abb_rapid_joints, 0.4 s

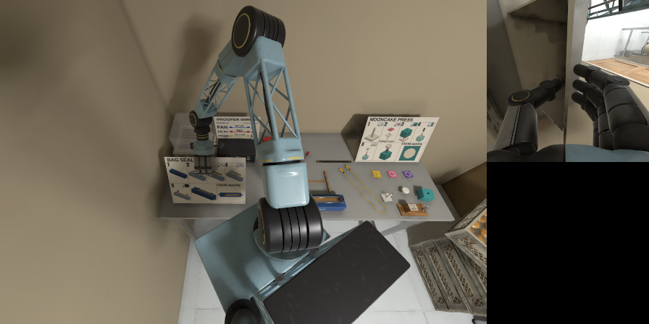R joints 25 58 30 109 -15 45 -136, 550 61 203, -42 26 -87, -73 47 50, 18, tips 0 -22 176, 30 18 178, 0 19 178, -30 19 178. Torso joints 808. Base. Head -32 57. Camera 0 167 1096, 46 -28 -84, -52 -85 0
MoveAbsJ [25.2,58.0,30.2,109.3,-15.4,45.3,-135.8], vmax, fine, tool0;
g_MoveTo 17.5;
Set_thumb [0.0,-21.8,175.5];
Set_index [30.3,18.1,178.3];
Set_middle [0.0,19.0,178.1];
Set_ring [-30.3,19.1,178.1];
Set_torso [808.0];
Set_base [0.0,0.0,0.0];
Set_head [-31.6,57.3];

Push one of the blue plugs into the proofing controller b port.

g_MoveTo 4.1;
Set_thumb [0.0,-15.6,176.5];
Set_index [30.3,9.0,178.4];
Set_middle [0.0,11.0,178.1];
Set_ring [-30.3,11.1,178.1];
Set_base [0.2,0.0,0.0];
